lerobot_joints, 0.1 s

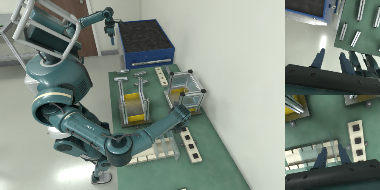R joints 94 47 -102 76 -74 77 -63, 547 -277 118, 0 20 -98, 100 -1 0, 32. L joints 84 95 -61 113 99 -111 18, 312 467 260, 1 2 -100, -2 -100 -2, 43. Torso joints 434. Base. Camera 302 -679 857, 14 67 -73, 98 -21 0
{"right_j1.pos": 94.3, "right_j2.pos": 47.0, "right_j3.pos": -102.2, "right_j4.pos": 75.9, "right_j5.pos": -74.4, "right_j6.pos": 76.7, "right_j7.pos": -63.3, "right_grip.pos": 29, "left_j1.pos": 84.0, "left_j2.pos": 95.0, "left_j3.pos": -61.3, "left_j4.pos": 112.8, "left_j5.pos": 98.7, "left_j6.pos": -110.6, "left_j7.pos": 18.4, "left_grip.pos": 39, "t1.pos": 433.9, "forward.pos": 0.0, "left.pos": 0.0, "turn_left.pos": 0.0}

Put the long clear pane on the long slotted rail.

{"right_j1.pos": 92.1, "right_j2.pos": 46.7, "right_j3.pos": -102.4, "right_j4.pos": 75.5, "right_j5.pos": -75.2, "right_j6.pos": 74.5, "right_j7.pos": -63.7, "right_grip.pos": 30, "left_j1.pos": 84.0, "left_j2.pos": 95.0, "left_j3.pos": -61.3, "left_j4.pos": 112.8, "left_j5.pos": 98.7, "left_j6.pos": -110.6, "left_j7.pos": 18.4, "left_grip.pos": 39, "t1.pos": 433.9, "forward.pos": -0.1, "left.pos": -0.2, "turn_left.pos": 0.0}
